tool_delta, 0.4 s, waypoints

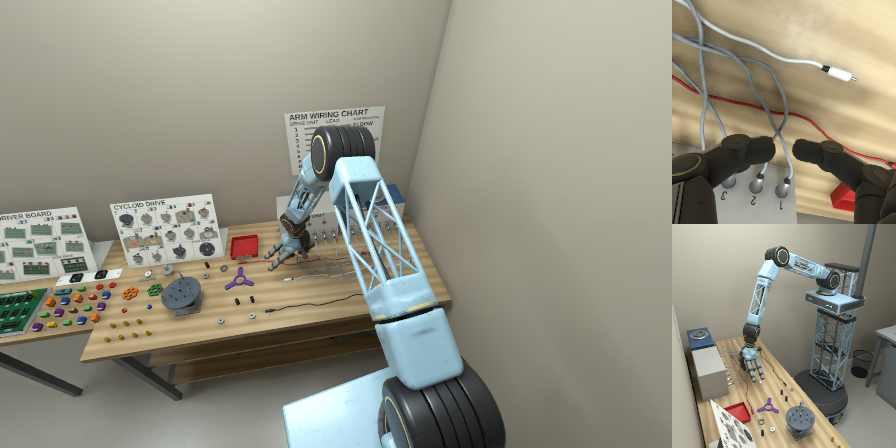R -174 992 788, -9 98 18, -90 -1 -43, 16, tips 0 -21 157, 30 125 156, 0 18 160, -30 123 159. Base. Camera 1075, 0 71 70, 100 0 0

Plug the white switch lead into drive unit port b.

R533519494490507443500t500500500i500499501m500501500r500502498 B500500500
